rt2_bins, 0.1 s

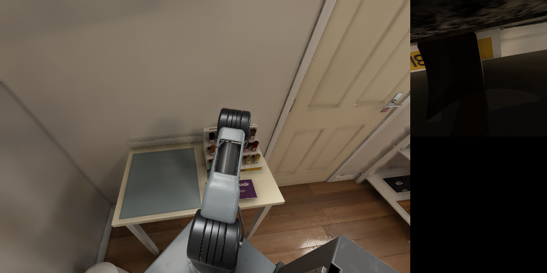R 306 -312 62, 74 -62 -26, 65 76 0, 32. Base. Head -48 44. Camera -5 106 783, 48 -53 -70, -74 -67 0

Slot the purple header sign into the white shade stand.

0 123 134 131 127 127 132 168 128 128 128 128 128
